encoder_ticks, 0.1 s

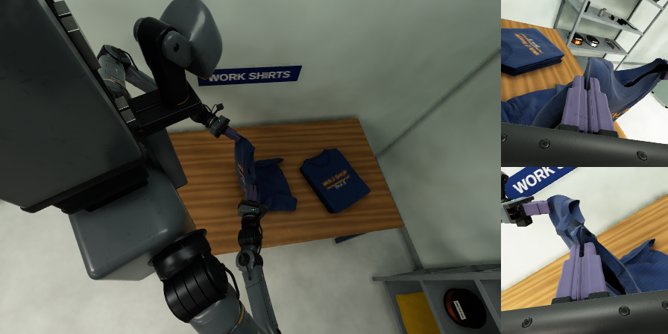R joints 14 56 -77 126 19 -6 -135, 348 -30 370, 58 79 -21, 75 -62 -26, 3. L joints 30 75 -79 110 13 26 -113, 427 211 369, 49 -85 -21, -81 -53 26, 4. Torso joints 690. Base. Camera 96 -279 1271, 30 33 -89, 84 -54 8
2210,2686,1177,3478,2269,1980,516,3,2389,2901,1147,3300,2191,2343,758,4,690,0,0,2048

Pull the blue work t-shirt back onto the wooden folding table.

2229,2688,1187,3464,2246,1988,543,0,2401,2883,1154,3284,2177,2339,764,6,690,-11,3,2047
